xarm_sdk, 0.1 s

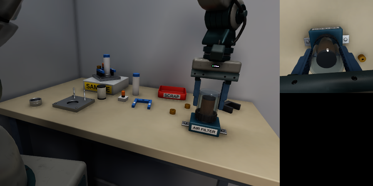R 364 -401 942, 0 0 -100, 24 97 0, 55. Camera -85 -248 1109, 94 8 -32, 10 -99 4
arm.set_servo_cartesian([363.5, -401.4, 941.7, -179.8, -0.1, 166.2])
arm.set_gripper_position(426)

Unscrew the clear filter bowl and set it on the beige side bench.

arm.set_servo_cartesian([363.8, -402.9, 943.6, -180.0, 0.0, 192.4])
arm.set_gripper_position(349)
